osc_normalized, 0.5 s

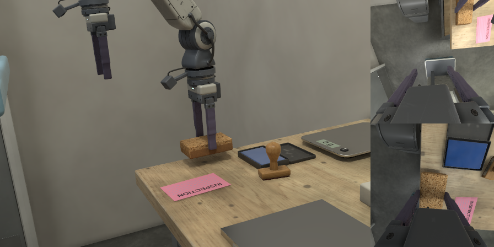R 769 -43 51, 0 0 -100, 0 -100 0, 61. L 579 114 223, 0 0 -100, 0 -100 0, 80. Camera 405 -920 365, 33 91 -27, 93 -36 -9

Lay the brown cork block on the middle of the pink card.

[-0.026, -0.042, 0.059, -0.003, 0.001, 0.014, -0.27, 0.000, 0.000, 0.000, 0.000, 0.000, 0.000, -1.00]
